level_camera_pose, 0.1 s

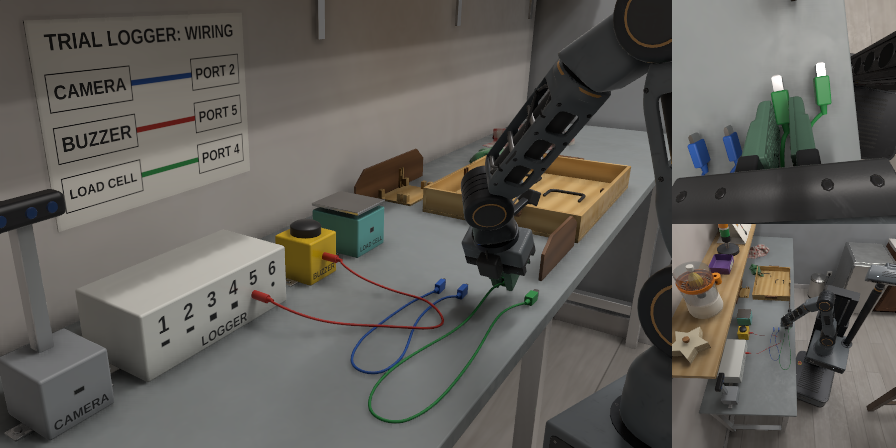R 276 436 940, 32 85 42, 81 -2 -58, 13. Base. Camera 481, 0 34 94, 100 0 0
R569609485532585542581498442013 B500500500

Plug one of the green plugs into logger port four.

R563605476531582548592487463000
